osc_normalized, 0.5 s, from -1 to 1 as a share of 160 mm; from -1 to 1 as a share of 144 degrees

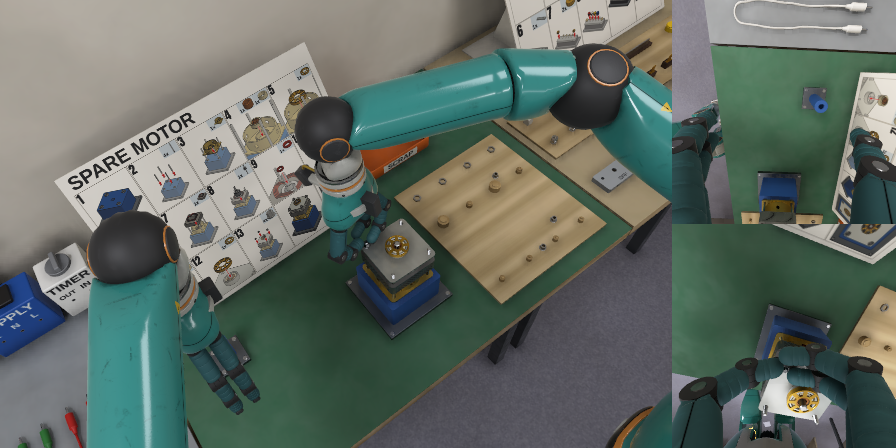R 569 -25 126, -8 -5 -100, 12 -99 4, 0, tips 0 -9 129, 12 4 128, -12 10 132. L 596 225 172, 0 0 -100, 97 -25 0, 126, tips 0 76 146, 12 -74 147, -12 -74 147. Base. Camera 277 262 778, 44 -36 -82, -75 -65 -11

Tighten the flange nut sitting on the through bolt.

[-0.005, 0.017, -0.001, 0.013, 0.009, 0.160, 0.93, 0.000, -0.045, 0.018, 0.000, 0.017, -0.001, 0.000, 0.057, 0.022, 0.000, 0.000, 0.000, 0.000, 0.000, 0.000, -0.99, 0.000, 0.000, 0.000, 0.000, 0.000, 0.000, 0.000, 0.000, 0.000, 0.000, 0.000, 0.000]
